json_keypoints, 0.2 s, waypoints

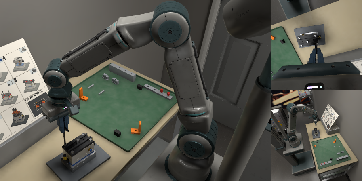R 451 205 199, 0 0 -100, 21 98 0, 4. Base. Camera -101 662 922, 41 -67 -62, -81 -58 8
{"arm": {"points": [451.1, 204.9, 318.6, 448.7, 193.2, 198.6, 453.7, 217.0, 198.7]}, "base": [0.0, 0.0, 0.000]}

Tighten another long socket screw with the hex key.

{"arm": {"points": [450.5, 204.3, 312.6, 443.5, 197.6, 192.6, 458.2, 211.3, 192.6]}, "base": [0.1, 0.1, 0.001]}
